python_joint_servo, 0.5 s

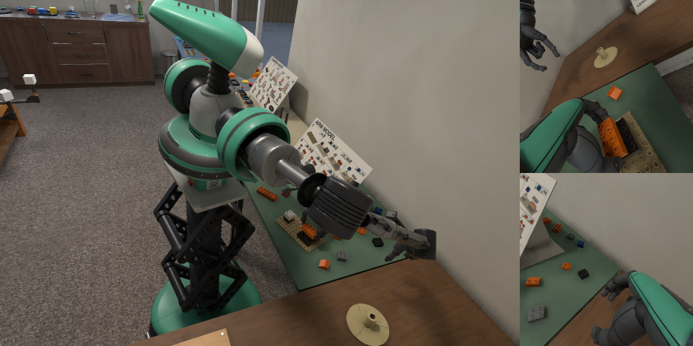R joints 31 105 -62 92 149 -34 -47, 374 -523 162, -4 26 -96, 99 12 0, 50, tips 15 14 124, 24 79 126, 6 79 125, -10 40 66, -21 39 59. L joints 53 -4 -89 82 50 -51 1, 285 -260 57, 0 0 -100, -8 100 0, 58, tips 15 -11 124, 23 -83 125, 6 -83 125, -10 -42 56, -22 -42 51. Torso joints 340. Base. Camera -372 -743 884, 49 63 -60, 83 -54 11
right.servo_j([0.547, 1.832, -1.080, 1.611, 2.598, -0.600, -0.821])
right.gripper.move(0.050)
right.move_thumb(0.015, 0.014, 0.124)
right.move_index(0.024, 0.079, 0.126)
right.move_middle(0.006, 0.079, 0.125)
right.move_ring(-0.010, 0.040, 0.066)
right.move_little(-0.021, 0.039, 0.059)
left.servo_j([0.927, -0.071, -1.552, 1.430, 0.871, -0.895, 0.021])
left.gripper.move(0.058)
left.move_thumb(0.015, -0.011, 0.124)
left.move_index(0.023, -0.083, 0.125)
left.move_middle(0.006, -0.083, 0.125)
left.move_ring(-0.010, -0.042, 0.056)
left.move_little(-0.022, -0.042, 0.051)
torso.move(0.340)
base.move(0.000, 0.000, 0.000)

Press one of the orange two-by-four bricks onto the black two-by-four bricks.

right.move_index(0.024, 0.079, 0.125)
right.move_little(-0.022, 0.039, 0.058)
left.servo_j([0.919, -0.072, -1.557, 1.422, 0.864, -0.886, 0.019])
left.gripper.move(0.043)
left.move_thumb(0.017, -0.043, 0.117)
left.move_index(0.022, -0.065, 0.122)
left.move_middle(0.005, -0.066, 0.121)
left.move_ring(-0.010, -0.041, 0.056)
left.move_little(-0.021, -0.041, 0.052)
